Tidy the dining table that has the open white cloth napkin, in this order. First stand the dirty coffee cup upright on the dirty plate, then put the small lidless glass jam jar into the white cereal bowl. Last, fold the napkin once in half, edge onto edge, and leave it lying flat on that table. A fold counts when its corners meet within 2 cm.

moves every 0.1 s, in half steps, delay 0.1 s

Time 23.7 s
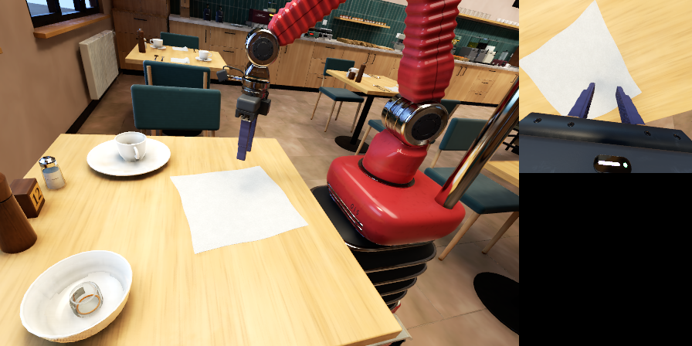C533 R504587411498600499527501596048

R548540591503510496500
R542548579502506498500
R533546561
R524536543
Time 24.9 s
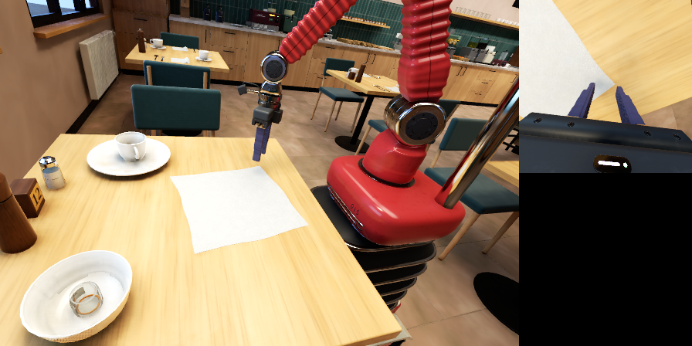C533 R515601432500600500533500594048

R502538502
R502540500
R500536500
R502530500
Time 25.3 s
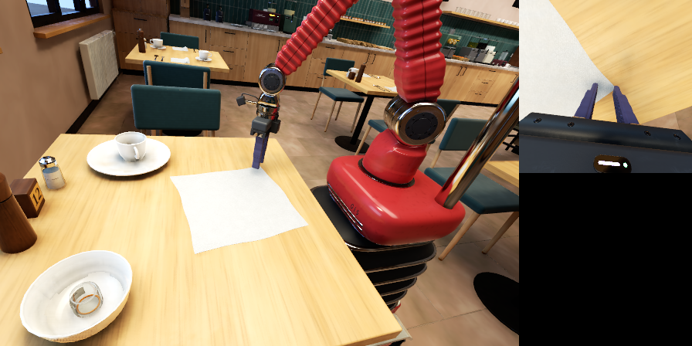C533 R515609433500600500534500594035

R500520502
hold
R500502500
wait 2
R500502500500500500490
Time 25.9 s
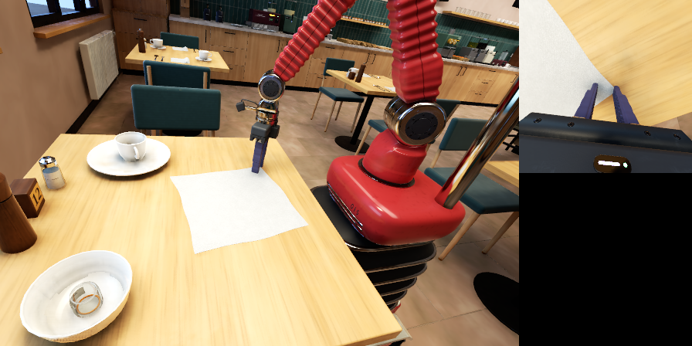C533 R515613433500600500533500594035

R500504500500500500490
R500504500500500500490
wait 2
R502504500500500500490
R502504500500500500490
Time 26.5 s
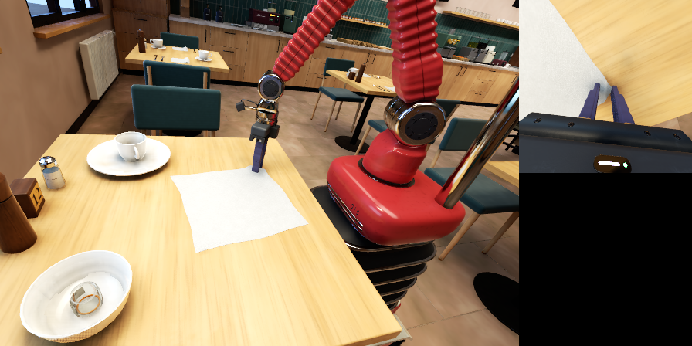C533 R515613433500600500533500594025

R502502500500500500490
R502502500500500500490
hold
R500502500500500500490
R500502500500500500492
